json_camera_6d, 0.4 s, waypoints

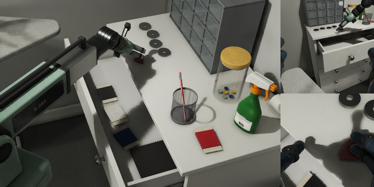R -38 -167 1612, 29 7 96, 90 32 -29, 72, tips 0 -44 144, 12 43 146, -12 45 146. L -568 -348 1590, 99 9 5, -4 77 -64, 126, tips 0 75 145, 12 -74 147, -12 -74 147. Camera 2002, 3 -71 -70
{"right": {"position": [-0.038, -0.167, 1.612], "rotation": [0.330, -0.944, -0.030, 0.899, 0.324, -0.294], "gripper": 0.072, "thumb": [0.000, -0.044, 0.144], "index": [0.012, 0.043, 0.146], "middle": [-0.012, 0.045, 0.146]}, "left": {"position": [-0.568, -0.348, 1.590], "rotation": [0.099, -0.633, -0.767, -0.039, 0.768, -0.639], "gripper": 0.126, "thumb": [0.000, 0.075, 0.145], "index": [0.012, -0.074, 0.147], "middle": [-0.012, -0.074, 0.147]}}

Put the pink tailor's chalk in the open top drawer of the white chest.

{"right": {"position": [-0.023, -0.162, 1.602], "rotation": [0.228, -0.931, 0.286, 0.964, 0.176, -0.198], "gripper": 0.052, "thumb": [0.000, -0.036, 0.136], "index": [0.012, 0.032, 0.131], "middle": [-0.012, 0.033, 0.131]}, "left": {"position": [-0.569, -0.348, 1.590], "rotation": [0.099, -0.633, -0.768, -0.038, 0.768, -0.639], "gripper": 0.126, "thumb": [0.000, 0.075, 0.145], "index": [0.012, -0.074, 0.147], "middle": [-0.012, -0.074, 0.147]}}
